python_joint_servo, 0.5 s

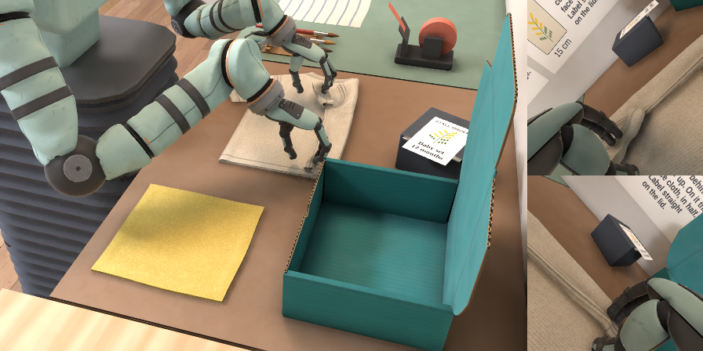R joints 30 22 -36 110 31 -101 79, 495 -98 28, 12 0 -99, 99 0 12, 29, tips 13 18 105, 18 60 105, 3 60 105. L joints 18 11 -28 118 20 -108 75, 458 118 32, 12 1 -99, -98 -15 -12, 35, tips 13 -16 105, 18 -63 105, 3 -63 105. Torso joints 246. Base. Camera 657 -894 642, -22 74 -63, 96 28 0
right.servo_j([0.531, 0.384, -0.630, 1.924, 0.541, -1.755, 1.386])
right.gripper.move(0.029)
right.move_thumb(0.013, 0.018, 0.105)
right.move_index(0.018, 0.060, 0.105)
right.move_middle(0.003, 0.060, 0.105)
left.servo_j([0.319, 0.186, -0.482, 2.057, 0.350, -1.883, 1.306])
left.gripper.move(0.035)
left.move_thumb(0.013, -0.016, 0.105)
left.move_index(0.018, -0.063, 0.105)
left.move_middle(0.003, -0.063, 0.105)
torso.move(0.246)
base.move(0.000, 0.000, 0.000)

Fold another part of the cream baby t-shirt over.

right.servo_j([0.462, 0.343, -0.590, 2.034, 0.661, -1.954, 1.420])
right.gripper.move(0.030)
right.move_thumb(0.013, 0.017, 0.104)
right.move_index(0.018, 0.061, 0.105)
left.servo_j([0.295, 0.210, -0.532, 2.161, 0.511, -2.126, 1.492])
left.move_thumb(0.013, -0.015, 0.104)
left.move_middle(0.004, -0.062, 0.105)
